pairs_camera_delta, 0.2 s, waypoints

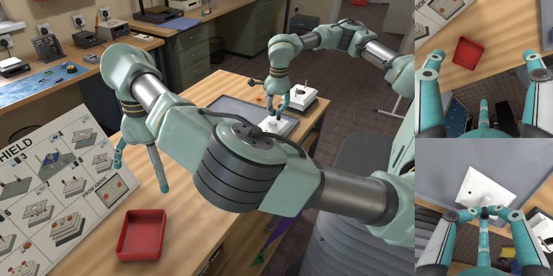R 250 -101 1019, 5 78 63, 64 -51 57, 11, tips 0 -13 146, 13 7 146, -11 6 147. L -129 60 632, 5 78 62, 54 -55 64, 142, tips 0 82 147, 71 -41 147, -71 -41 147. Base. Camera 655, -5 -78 -62

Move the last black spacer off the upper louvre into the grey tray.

R: position x=-27 y=+35 z=-13 rotation rx=-0.4 ry=-0.1 rz=+0.2 grip=-11 thumb thumb_x=+0 thumb_y=+5 thumb_z=-2 index index_x=-7 index_y=-4 index_z=-3 middle middle_x=+6 middle_y=-3 middle_z=-3 | L: position x=+0 y=+1 z=+0 | base forward=+1 left=-1 turn_left=+0.0
